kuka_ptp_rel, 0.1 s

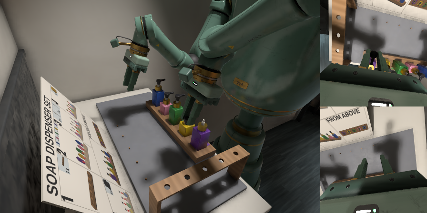R joints 24 0 -5 108 56 -143 61, 486 -219 190, 34 0 -94, 0 -100 0, 38. L joints 105 12 -126 112 -126 67 -94, 403 46 187, 26 0 -97, -3 -100 0, 20. Torso joints 471. Base. Camera 687 368 493, -42 -73 -54, -88 48 4

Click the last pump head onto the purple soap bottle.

R: PTP_REL {A1 0.00, A2 0.03, A3 -0.01, A4 -0.04, A5 -0.01, A6 0.06, A7 -0.02}
L: PTP_REL {A1 0.07, A2 -0.48, A3 0.07, A4 2.28, A5 -1.49, A6 0.99, A7 2.58}
L: GRIP(0.0)
